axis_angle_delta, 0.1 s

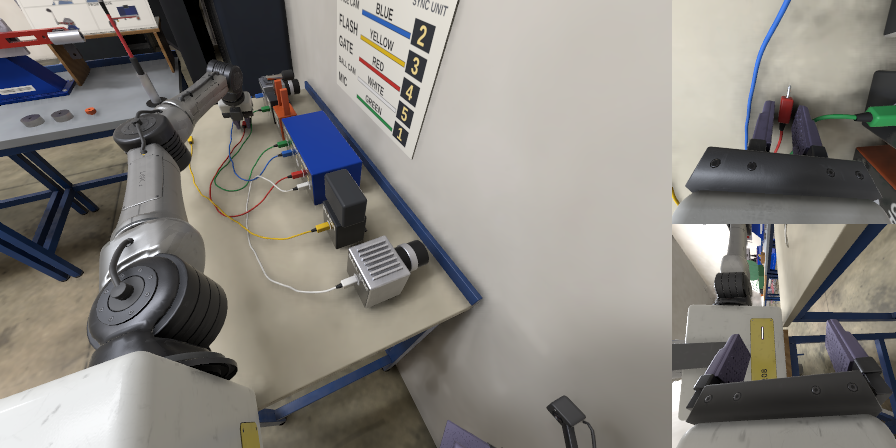R 306 -11 881, -60 78 -19, 34 4 -94, 94. L 178 941 821, 5 30 -95, 98 -20 -1, 25. Base. Head 69 52. Camera 187 70 1271, 22 58 -78, 93 -36 0

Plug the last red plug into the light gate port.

right position: 0.0 0.0 0.0
left position: 0.0 0.0 -0.2; rotation: -0.18 -0.91 -0.37 0.1
base: 0.0 0.0 0.0
head: -0.1 0.0
